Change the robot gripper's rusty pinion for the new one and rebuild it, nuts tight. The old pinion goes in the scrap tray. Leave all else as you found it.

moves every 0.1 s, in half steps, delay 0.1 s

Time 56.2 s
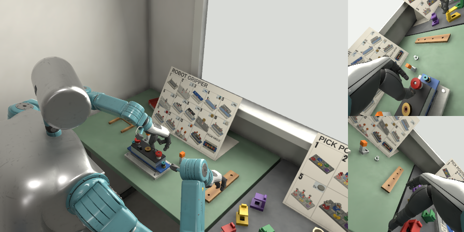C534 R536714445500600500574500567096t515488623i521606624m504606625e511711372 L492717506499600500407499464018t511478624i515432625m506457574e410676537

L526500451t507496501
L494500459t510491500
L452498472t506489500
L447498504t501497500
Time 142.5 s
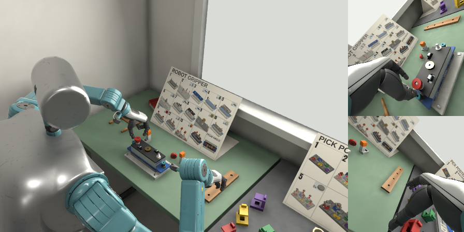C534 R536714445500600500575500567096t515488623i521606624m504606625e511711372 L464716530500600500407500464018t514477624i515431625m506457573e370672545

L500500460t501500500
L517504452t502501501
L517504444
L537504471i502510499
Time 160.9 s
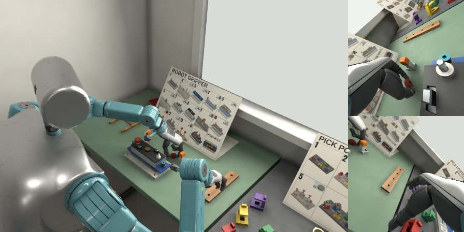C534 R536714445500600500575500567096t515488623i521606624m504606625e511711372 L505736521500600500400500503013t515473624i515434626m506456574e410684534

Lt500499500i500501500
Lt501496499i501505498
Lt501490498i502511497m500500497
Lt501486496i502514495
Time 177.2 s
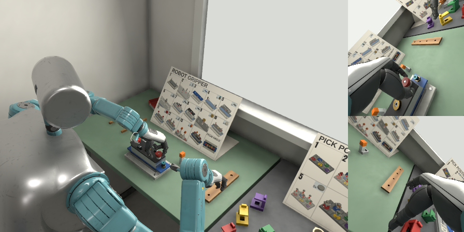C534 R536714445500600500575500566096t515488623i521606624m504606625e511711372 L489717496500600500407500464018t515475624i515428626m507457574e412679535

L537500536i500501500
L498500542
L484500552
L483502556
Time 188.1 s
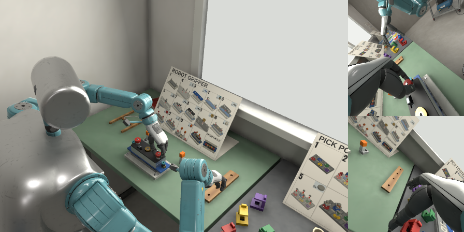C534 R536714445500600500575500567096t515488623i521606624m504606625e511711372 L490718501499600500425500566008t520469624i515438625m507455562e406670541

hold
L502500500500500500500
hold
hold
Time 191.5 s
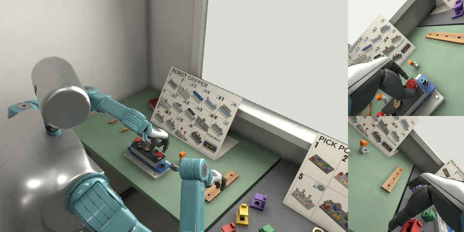C534 R536714445500600500575500566096t515488623i521606624m504606625e511711372 L491717503500600499436499423020t514478625i515430626m506456574e421674531

L500500500502450502500
Lt502496499
hold
L500500500t502495499
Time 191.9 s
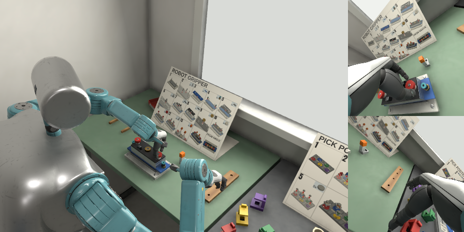C534 R536714445500600500575500567096t515488623i521606624m504606625e511711372 L490717503500600500463500407020t515478625i515430626m506456574e426672528

hold
hold
Lt501498500i500504500
Lt500499500i500507500
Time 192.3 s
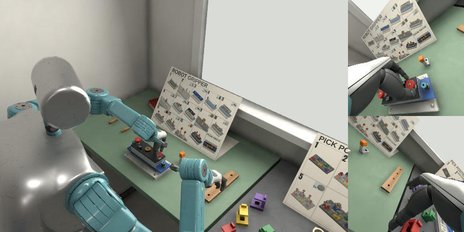C534 R536714445500600500575500567096t515488623i521606624m504606625e511711372 L490717503499600500463500407019t515478624i515431626m506456574e427672528

Li500507500
Lt500499500i501508500
Li501507500
Li501508500
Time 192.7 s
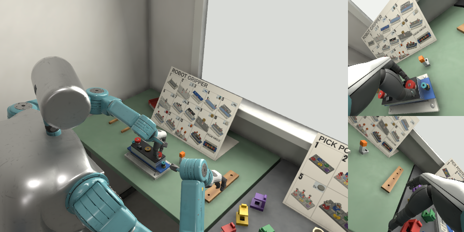C534 R536714445500600500575500567096t515488623i521606624m504606625e511711372 L491717503499600500463500407016t515479625i516439626m506456574e427672528

Lt501494499i501506498
Lt502480495i503518492m500500498
Lt503468489i506529485m500500497
Lt504463486i507533482m500500497
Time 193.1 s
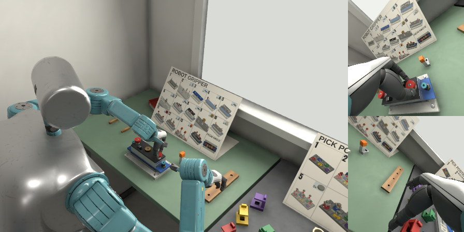C534 R536714445500600500575500567096t515488623i521606624m504606625e511711372 L490717503499600500463500407013t516477624i516442626m506456572e427672528

Lt503464487m500500497
L500500500500512500500i507533482m500500497e495482509
L500500500500528500500m500500497e485468520
L500500500500542500500m500500497
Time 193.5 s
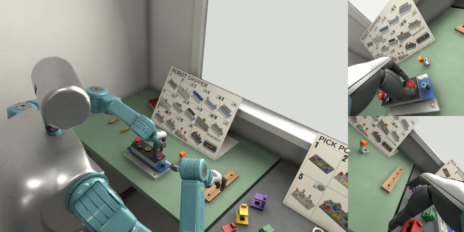C534 R536714445500600500575500567096t515488623i521606624m504606625e511711372 L491717503499600500454500411012t516476624i516442626m506456569e425669530

L500500502500550500500e463480531
L500500502500544500500m500500497
L500500500500530500500
L500500500500522500500t499464486m500500497e480508511
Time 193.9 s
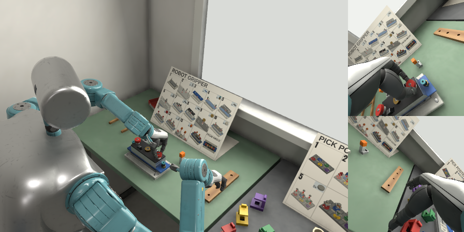C534 R536714445500600500575500567096t515488623i521606624m504606625e511711372 L491717503499600501430500428012t519476624i516442626m507456566e419666535

L500500500500520500500
L498500502500520500500
L498500502500520500500t498465487m500499498
L500500500500496500500
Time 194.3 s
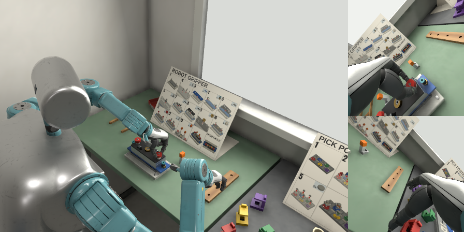C534 R536714445500600500575500567096t515488623i521606624m504606625e511711372 L491717503499600501421500439012t520476624i516442626m507455563e416667536

hold
Lt496465487i507534482
hold
hold
Lt497473491i505527487
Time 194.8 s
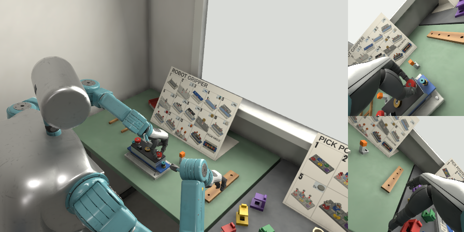C534 R536714445500600500575500567096t515488623i521606624m504606625e511711372 L491717503499600501424500435013t518476624i516441626m507455562e417667536

L500498502t499491498i502510497
L500496502t500501500i500499500
L500494502t500501500
L500480500t499501500i499498500
L504462501t499501500
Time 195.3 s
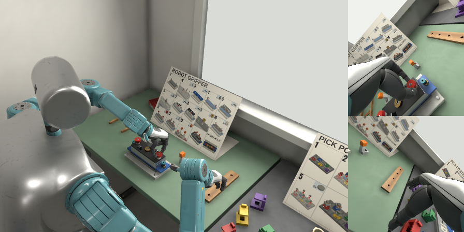C534 R536714445500600500575500567096t515488623i521606624m504606625e511711372 L491716503499600501424500435016t519479625i516439626m507455562e417667536

L519446505t499504499i499493499m500500502
L535444509t499507499i500487499
L556476519500496500500t498511500i500483500m500501507e529480484
L572518529498492500500t498506500m500503506e538500474
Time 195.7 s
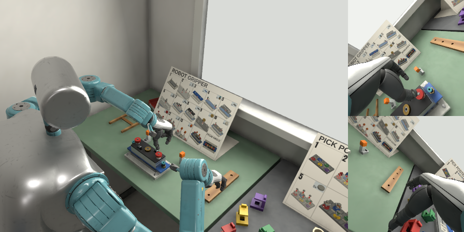C534 R536714445500600500575500566096t515488623i521606624m504606625e511711372 L498706505499600501425500434029t517485624i515427625m507455565e421661534

L580550534498490500500t498501500i500494500m500501508
L576566534500490498500
L555558525m500499504
L532540515
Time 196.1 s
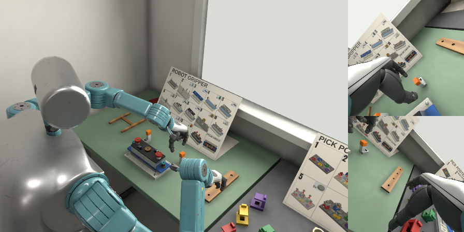C534 R536714445500600500575500566096t515488623i521606624m504606625e511711372 L513718512499600500429499430033t516487624i515421625m507456573e429667527

L515520506
hold
L500502500
hold
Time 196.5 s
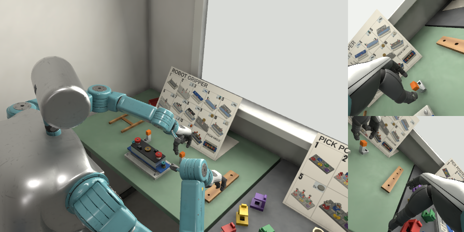C534 R536714445500600500575500567096t515488623i521606624m504606625e511711372 L515720513500600500429500430033t515486624i515421625m507456574e430668526

hold
hold
hold
L500510498t500495500i500505500
L501522496
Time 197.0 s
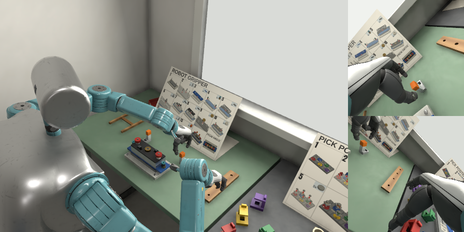C534 R536714445500600500575500567096t515488623i521606624m504606625e511711372 L515721513500600500429500430031t515486624i515422625m507456574e430669526

L501536496t500495500i500505500
L500542498t500496500i500505500
L500540500
L500528500t500497500e500508498
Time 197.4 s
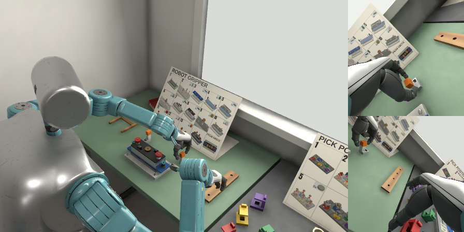C534 R536714445500600500575500567096t515488623i521606624m504606625e511711372 L515729512500600500429500430023t516480624i515428625m507456574e430673524

L500516500t500497500
Lt500494499i501508498m500500499
Lt499500500i500501500m499500500
Lt499497500i500504500
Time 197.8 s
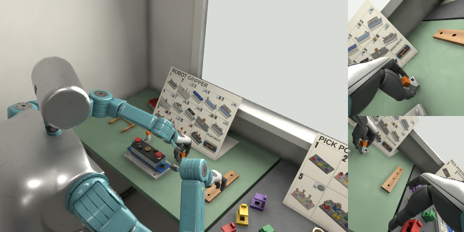C534 R536714445500600500575500567096t515488623i521606624m504606625e511711372 L515731512500600500429500430016t516476624i516433625m506456574e430673524

Lt499501501i499496501
hold
hold
Lt500497500i500503500
Lt500494500i500506500
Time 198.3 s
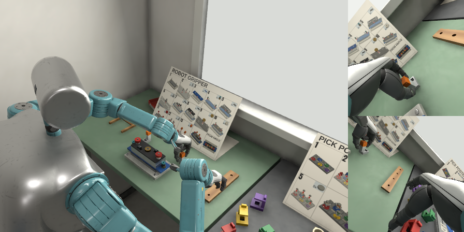C534 R536714445500600500575500567096t515488623i521606624m504606625e511711372 L515731512500600500429500430018t515476625i515430626m506456574e430673524

hold
Lt500495500i500506500
Lt500495500i500506500
Lt500496500i500506500
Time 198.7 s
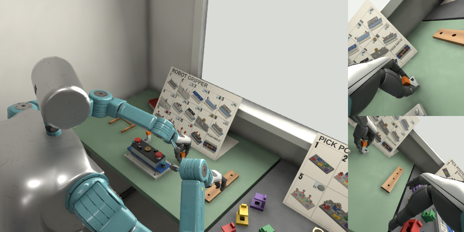C534 R536714445500600500575500567096t515488623i521606624m504606625e511711372 L515731512500600500429500430007t515470625i515438626m506456574e430673524

Lt500495500
Lt501494498i501507498
Lt501488496i502513495m501500497
Lt502483494i503518493
L500498500m500500497
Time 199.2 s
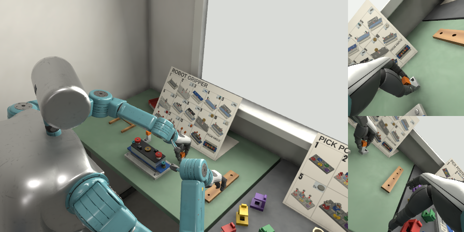C534 R536714445500600500575500567096t515488623i521606624m504606625e511711372 L515731512500600500429500430005t515468624i516440625m506456573e430673524

L498484500t502482494m500500497
L496468499m500500497
L486444498i503517494m500500497
L470426495
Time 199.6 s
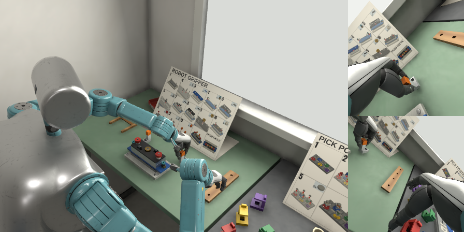C534 R536714445500600500575500567096t515488623i521606624m504606625e511711372 L514726512500600500429500430004t515468624i516441625m507456569e429670526

L445422492498498500500m500500497e466460535
L425430488e455462540
L413442489500496502500e452470539
L411456488500496502500m500500497e450478535
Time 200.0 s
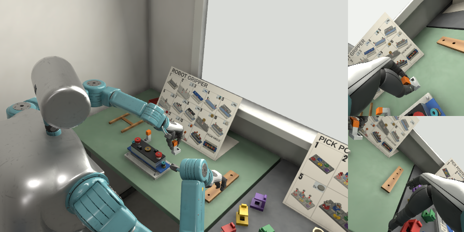C534 R536714445500600500575500567096t515488623i521606624m504606625e511711372 L501711510501600500430500429004t515468624i516440626m507456566e421663534

L418470492
L429486491500498502500
L454506495
L480518497
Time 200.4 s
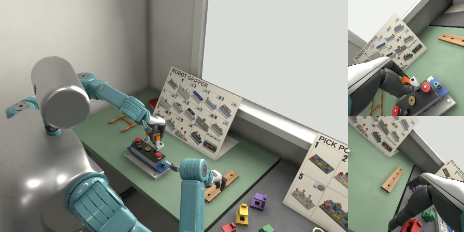C534 R536714445500600500575500567096t515488623i521606624m504606625e511711372 L485705508501600500431501428004t515468624i516440626m507456563e412662539

L494516499
hold
hold
hold
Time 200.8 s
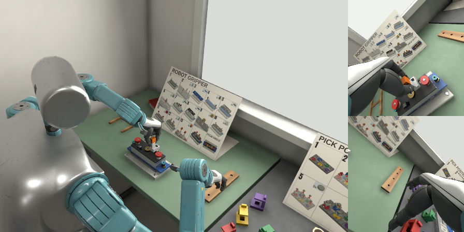C534 R536714445500600500575500567096t515488623i521606624m504606625e511710372 L484708508500600500431500427004t515468624i516440626m507456563e412663539

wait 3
L500502500
L500506498502498498500
L498510498
L500510498
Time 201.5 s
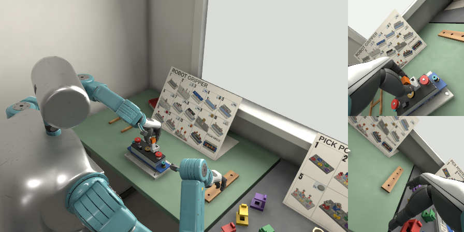C534 R536714445500600500575500567096t515488623i521606624m504606625e511710372 L484709508501600501432501427004t515467624i516440626m507456563e412664539

L500510500
L500510500
L500508500
L500508500
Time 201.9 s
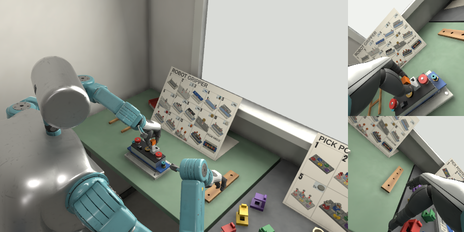C534 R536714445500600500575500567096t515488623i521606624m504606625e511710372 L484711508501600501432501427003t515466624i516441625m507456563e412665539

L500508500
L500510500
L500508500
L500504500
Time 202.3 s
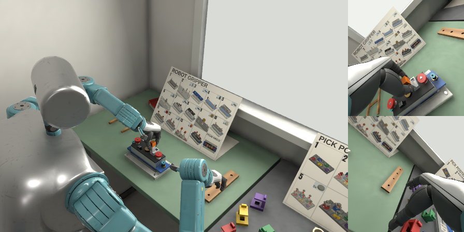C534 R536714445500600500575500567096t515488623i521606624m504606625e511711372 L484713508501600501432501427004t515467624i516440626m507456563e412666539

hold
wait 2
Lt501489497i502512496
L498498502t500497499i500503499
L498496502t500501500i500499500
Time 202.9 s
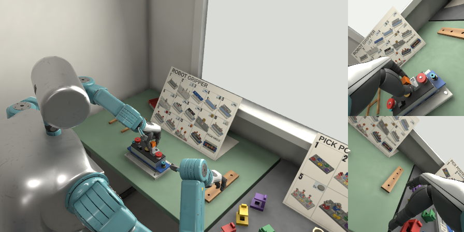C534 R536714445500600500575500567096t515488623i521606624m504606625e511711372 L484713508501600501432501427005t515468624i516440626m507456563e412666539

Lt500501500i500499500
L500494498t500502500i500499500
L500492500t500502500i499498500
L500480502t500507499i499492499m500500502
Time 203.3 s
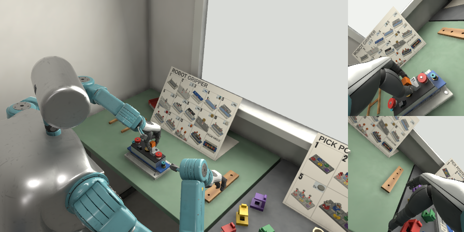C534 R536714445500600500575500567096t515488623i521606624m504606625e511710372 L483712508501600501432501427009t515471624i515437626m507456563e412665539

L501466508t501512500i500486499m500503504
L498444528t500515500i500484499m500501507e484464512
L493434556t500510500i500490500m500500506e465456519
L488442581m500499506
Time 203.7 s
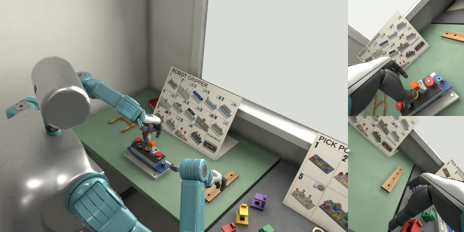C534 R536714445500600500575500567096t515488623i521606624m504606625e511711372 L483701514501600501432501427030t515485624i515421625m507457570e408659541

L483462599t500501500
L479484608m500499503
L479504610
L481534600498502502500
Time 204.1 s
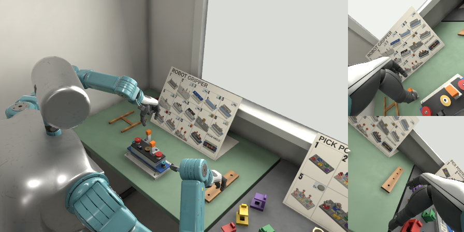C534 R536714445500600500575500567096t515488623i521606624m504606625e511711372 L479697536500600500432501427032t515486624i515420625m507456574e394658545

L485560587e454522507
L491582557e471530502
L495588532e486536498
L496574512e494534497
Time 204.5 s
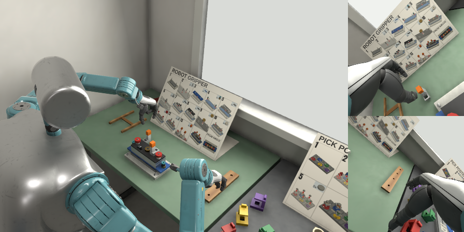C534 R536714445500600500575500567096t515488623i521606624m504606625e511710372 L477712549499600499431499428032t515486624i515420625m507456574e387664546

L497548504e494520499
L500524500
hold
hold
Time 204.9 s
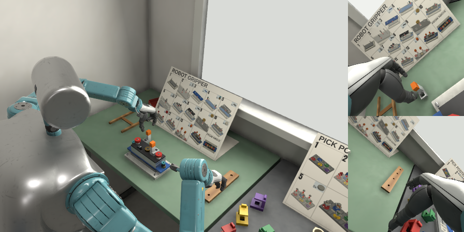C534 R536714445500600500575500567096t515488623i521606624m504606625e511711372 L476719550500600500431500427032t515486624i515420625m507456574e387667546

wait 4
L500510500t500495500i500505500
L498522500500498500500
L496538499t500495500i500505500
L496546497t500496500i500505500
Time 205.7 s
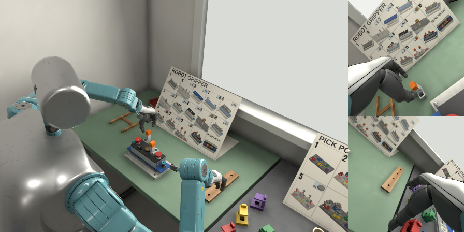C534 R536714445500600500575500567096t515488623i521606624m504606625e511711372 L476722550500600500432500427026t515482624i515425625m507456574e387669545

L496542497t500496500i500505500
L498530500t500499500i500501500
Lt500496499i500505499m500500499
L500504500t500499500i500501500m499500500
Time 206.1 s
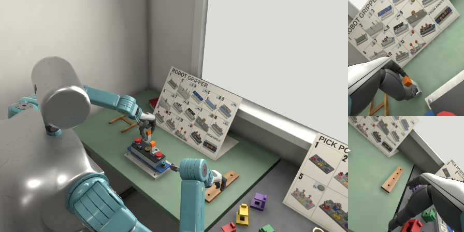C534 R536714445500600500575500567096t515488623i521606624m504606625e511711372 L476730550500600499432499427021t515478624i515429625m507456574e387672545

Lt500496499i500504499
Lt500491498i501510498m500500497
Lt500500501i500499500m500500501
Lt500503501m500500501
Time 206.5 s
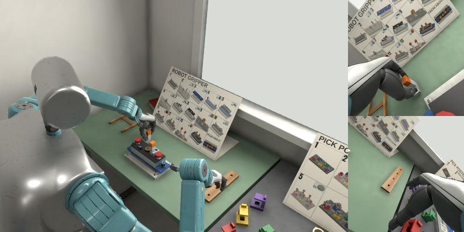C534 R536714445500600500575500567096t515488623i521606624m504606625e511711372 L476730550500600500432500427011t515472623i516436624m506456572e387672545

hold
hold
Lt500495500i500503500
hold
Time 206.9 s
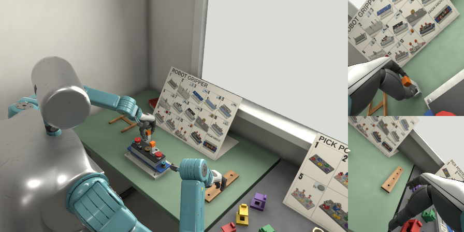C534 R536714445500600500575500567096t515488623i521606624m504606625e511711372 L476730550500600500432500427017t515475624i515431625m506456574e387672545

Lt500495500
Lt500496500i500503500
Lt500496500i500503500
Li500503500
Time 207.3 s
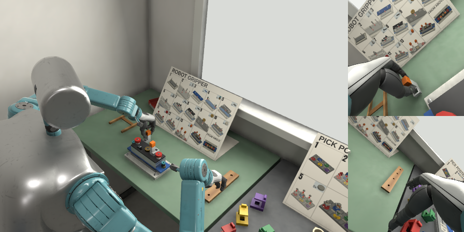C534 R536714445500600500575500567096t515488623i521606624m504606625e511711372 L476730550500600500432500427009t515469624i516435625m506456574e387672545

Lt500496500i500503500
Lt500496500i500503500
Lt500501500i500504500
Lt500495499i500505499
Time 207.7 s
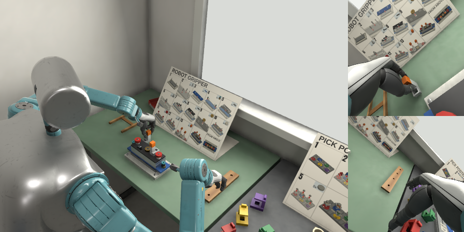C534 R536714445500600500575500567096t515488623i521606624m504606625e511711372 L476730550500600500432500427006t515467625i516437626m506456574e387672545

Lt501489496i501510497m500500497
Lt501482494i502514495
L500494500m500500497
L500482502t502483495i503516495m500500497
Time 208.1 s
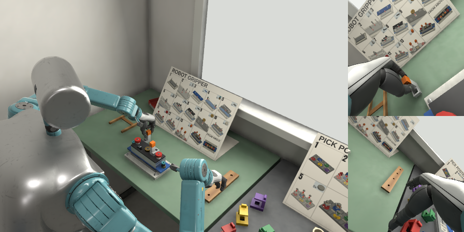C534 R536714445500600500575500567096t515488623i521606624m504606625e511711372 L476730550500600500432499427003t515466624i515438625m506456571e387672545

L500460502m500500497
L500436500m500500497
L499418494e499460506
L498408484t501484494i502516494m500500497e501454506
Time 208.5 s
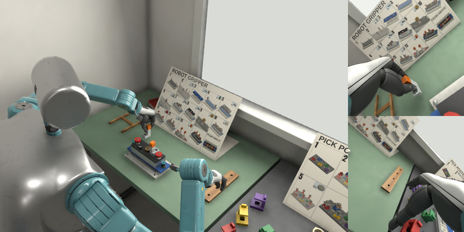C534 R536714445500600500575500567096t515488623i521606624m504606625e511711372 L476717549500600500432500427003t515465624i516438626m506456568e386666546

L497414465e503460505
L495432441
L492456418m500500497
L491480403500502500500
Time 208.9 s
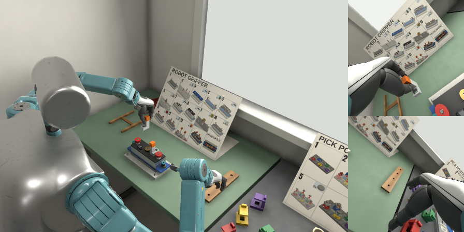C534 R536714445500600500575500567096t515488623i521606624m504606625e511711372 L474703537500600500432500427003t515465624i516438625m506456565e389660546

L490502405
L493516416
L493524438
L497526467
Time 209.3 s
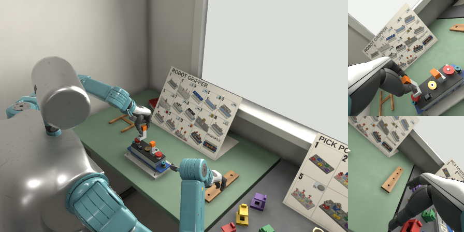C534 R536714445500600500575500567096t515488623i521606624m504606625e511711372 L472705520501600500431500427003t515465624i516438625m506456563e395662545

L500522490e504504499
hold
L500502500
hold
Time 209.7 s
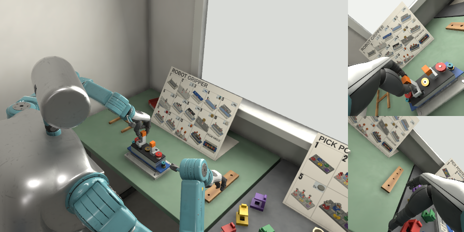C534 R536714445500600500575500567096t515488623i521606624m504606625e511711372 L472708519500600500431500427003t515465624i516438625m506456563e396663545

hold
hold
hold
Lt503484494m500499499
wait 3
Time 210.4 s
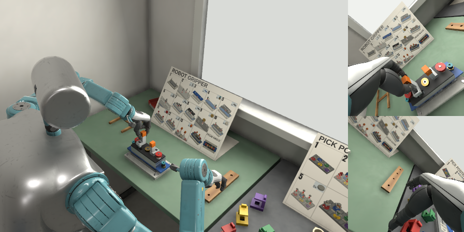C534 R536714445500600500575500567096t515488623i521606624m504606625e511711372 L472708519500600500431500427004t516465624i516438625m506455562e396663545

hold
L500502500502500498500
L500506498505498497500
L499510496505498497500
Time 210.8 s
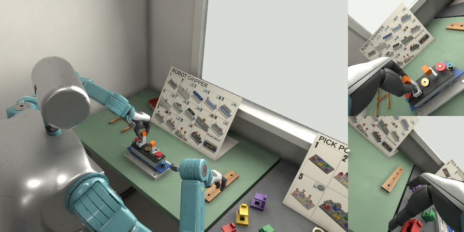C534 R536714445500600500575500567096t515488623i521606624m504606625e511711372 L472708519501600501432502427004t516465624i516438625m506455562e396663545

L498510498
L500508500
L500508500
L500508498
